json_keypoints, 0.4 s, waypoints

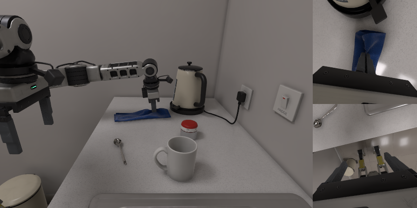R 341 9 1061, 0 0 -100, 0 -100 0, 110. L 619 424 945, 9 23 -97, 13 -97 -22, 2. Camera 607 -348 1275, 3 93 -37, 100 -2 2
{"right": {"points": [340.8, 9.3, 1181.1, 341.0, 74.5, 1061.2, 340.9, -55.5, 1061.0]}, "left": {"points": [607.6, 396.3, 1061.0, 620.4, 412.9, 942.3, 617.6, 434.5, 947.1]}}

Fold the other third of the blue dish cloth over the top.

{"left": {"points": [606.6, 402.0, 1055.8, 620.1, 416.6, 937.0, 617.5, 436.0, 940.8]}}
